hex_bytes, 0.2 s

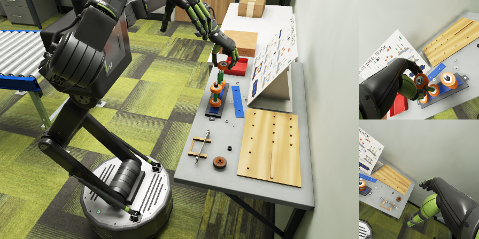R 4 318 708, 0 100 0, 96 0 -27, 96, tips 15 -12 123, 21 106 124, 4 106 125, -13 107 122, -28 104 102. L 160 607 1010, 0 100 0, -96 0 27, 42, tips 15 -17 124, 24 -73 126, 7 -74 126, -10 -42 57, -22 -42 52. Base. Camera 1599, -2 67 75, 100 3 0

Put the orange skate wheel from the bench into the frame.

80680080080080080000080080080080080080080080080080080080080080080060987B7E9800800800B89800800800800800800800800800800800800800800800800800800
